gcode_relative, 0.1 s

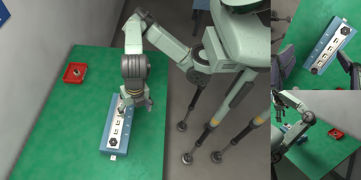R 537 243 227, 0 0 -100, 92 39 0, 90. Base. Camera 528 599 857, 1 -58 -81, -100 0 -2

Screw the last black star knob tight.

M2
